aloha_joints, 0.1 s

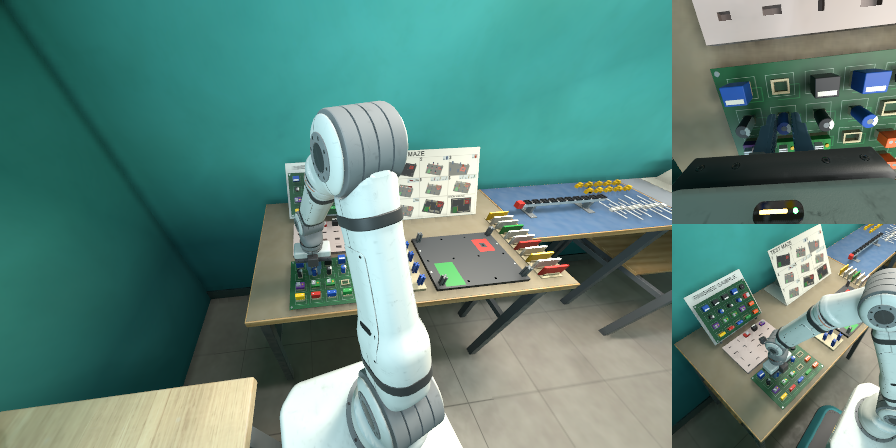R joints -9 23 125 0 32 19, 472 63 839, 0 0 -100, -18 -98 0, 19. Torso joints 431. Camera 4 126 1469, 71 -21 -67, -29 -96 0
[-0.151, 0.394, 2.187, 0.001, 0.563, 0.331, 0.17, 0.431]

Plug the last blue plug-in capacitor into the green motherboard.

[-0.151, 0.393, 2.187, 0.002, 0.565, 0.331, 0.29, 0.431]
